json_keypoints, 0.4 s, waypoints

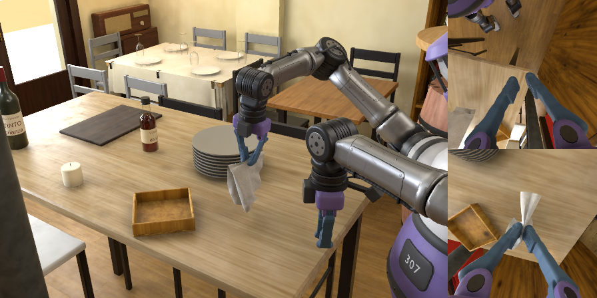R 494 -279 168, 5 -8 -100, -70 70 -9, 2. L 428 67 163, 0 0 -100, 26 97 0, 14. Camera 738 740 711, -16 -88 -44, -98 19 -3
{"right": {"points": [488.0, -269.1, 287.3, 502.4, -286.6, 169.0, 486.6, -270.8, 166.8]}, "left": {"points": [428.2, 66.9, 283.4, 432.5, 83.4, 163.4, 423.6, 50.6, 163.4]}}

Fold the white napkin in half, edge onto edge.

{"right": {"points": [490.6, -267.5, 289.4, 506.7, -291.0, 172.1, 488.9, -273.4, 168.9]}, "left": {"points": [428.2, 66.6, 283.0, 432.5, 83.2, 163.0, 423.6, 50.4, 163.0]}}
